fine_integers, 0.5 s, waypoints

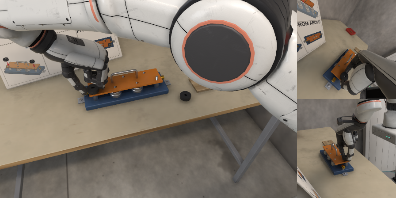R 640 342 74, 0 0 -100, 7 -100 0, 16, tips 21 41 176, 21 92 178, 10 64 89, -15 61 79, -31 60 72. Camera 139 359 507, 65 -25 -72, -36 -93 0
63984,34193,7352,-31350,-1165,54,1593,2125,4093,17584,2127,9232,17817,955,6400,8873,-1463,6105,7946,-3136,5979,7231

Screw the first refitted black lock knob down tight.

64015,34206,7349,-31344,-1162,54,2569,2089,3385,17614,2129,10022,17788,955,6149,9672,-1461,5896,8454,-3077,5782,7624
